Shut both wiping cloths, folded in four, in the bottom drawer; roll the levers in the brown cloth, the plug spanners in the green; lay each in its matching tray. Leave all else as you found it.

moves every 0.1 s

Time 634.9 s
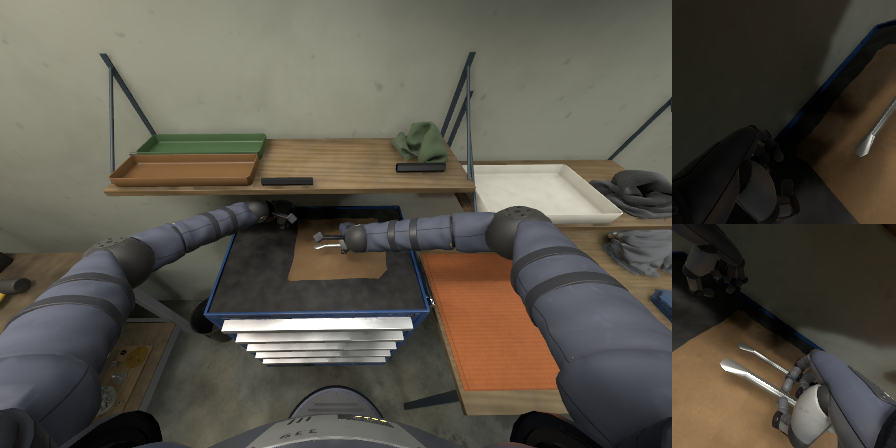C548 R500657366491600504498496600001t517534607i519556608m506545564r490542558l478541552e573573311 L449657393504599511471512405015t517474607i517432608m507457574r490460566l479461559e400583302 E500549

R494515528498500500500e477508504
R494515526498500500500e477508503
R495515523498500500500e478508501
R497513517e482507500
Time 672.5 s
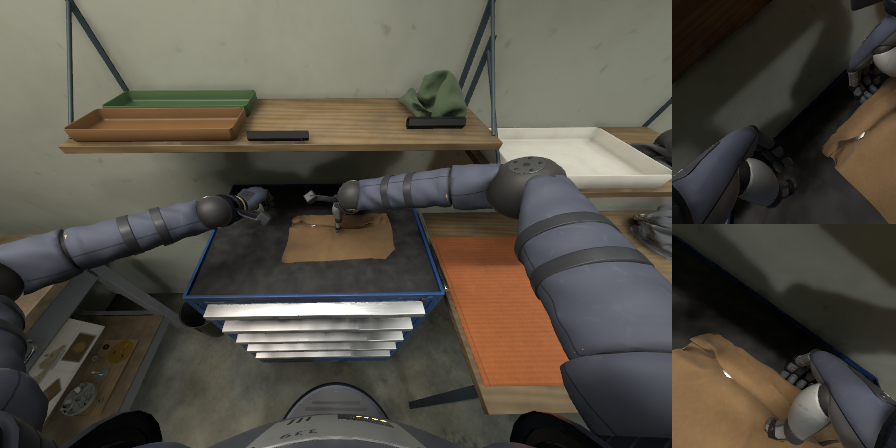C548 R495635375491600497498502600056t515511624i521583626m504583625r487582622l472583609e566553317 L442622372508595529476530408015t515468625i521439625m504438625r487438622l472436609e372566284 E500549

R500500499t500504500i500495500m500495500r500495500l500495500
Rt500504500m500495500r500495500l500495500
R500500499t500504500i500495500m500495500r500495500l500495500
Rt500504500i500495500m500495500r500495500l500495500
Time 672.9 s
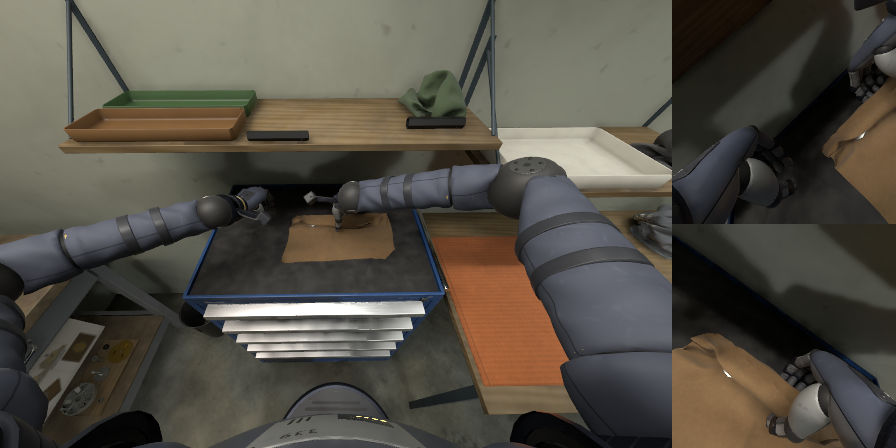C548 R495635375491600498498502600046t515516625i521577626m504577626r487576622l472576609e566553317 L442622372508595529476530408015t515468625i521439625m504438625r487438622l472436609e372566284 E500549

Rt500504500i500494500m500495500r500494500l500495500
Rt500504500i500494500m500494500r500494500l500495500
Rt500504500i500494500m500494500r500494500l501495500
Rt500505500i500494500m500494500r500494500l501495500
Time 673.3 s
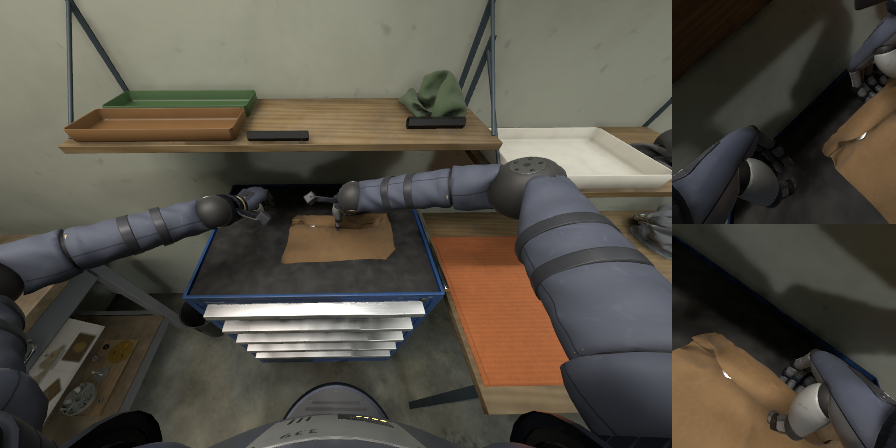C548 R495635375491600498498502600035t515521625i521571626m504571626r487569622l472570609e566553317 L442622372508595529477530408015t515468625i521439625m504438625r487438622l472436609e372566284 E500549

Rt500505500i500493500m500494500r500494500l500495500
R500501499t500505500i500493500m500494500r500494499l500495500
Rt500505500i500493500m500494500r500494499l500495500
Rt500506499i500491499m500493499r500494499l500495500
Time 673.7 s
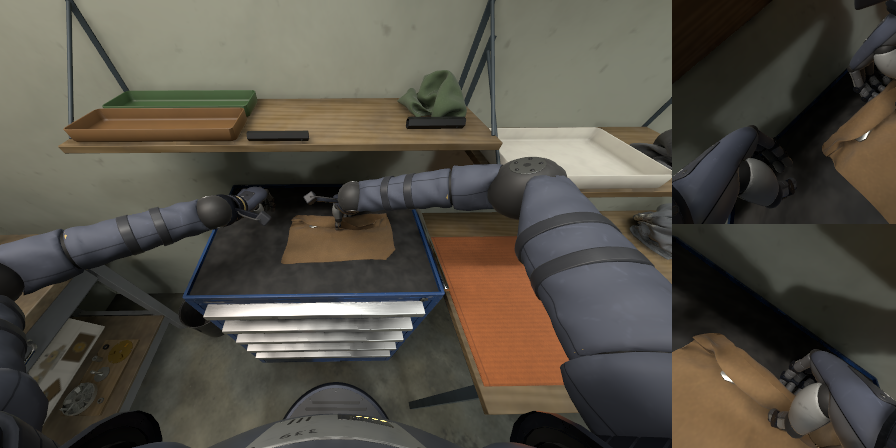C548 R495635375491600498497502600028t515522625i521566627m504565626r487563622l472564609e566553317 L442622372508595529477530408015t515468625i521439625m504438625r487438622l472436609e372566284 E500549

Rt500502499i500490499m500493499r500494500l500495500
Ri500495499m500493499r500494500l500495500
Rm500493499r501494500l500495500
Rt500505500m500493499r501493499l500495500
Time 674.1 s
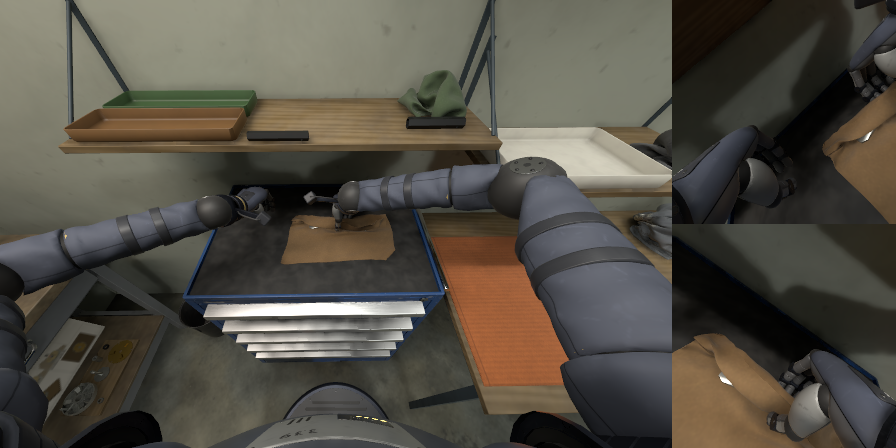C548 R495635375491600498497502600028t515518625i521562626m504561627r487559623l472557609e566553317 L442622372508595529477530408015t515468625i521439625m504438625r487438622l472436609e372566284 E500549

Rt500505500m500493499r500493499l500495500
Rt500510499i500495499m500497499r500495499l500498500
R500502500t500516498i499492498m500496498r500495499
Rt500517497i499492498m500496497l501500500 L500500500
